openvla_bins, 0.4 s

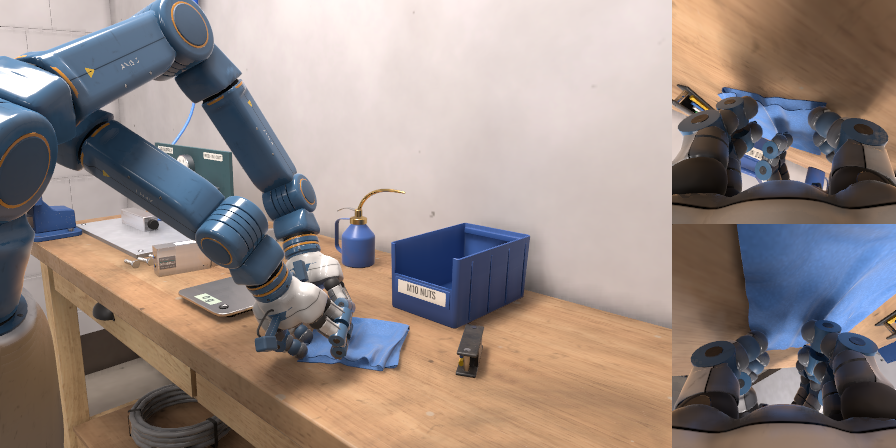R -24 161 868, 25 93 -27, 94 -30 -17, 30, tips 0 -27 116, 15 25 118, -15 26 118. L -28 173 805, 48 75 47, -86 27 44, 46, tips 0 35 116, 15 -33 117, -15 -34 117. Camera 385, 0 -97 -23

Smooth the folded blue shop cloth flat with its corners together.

129 114 125 132 129 130 67 128 128 128 128 128 128 128 128 128 128 121 126 128 128 128 105 128 127 128 128 128 128 128 128 128
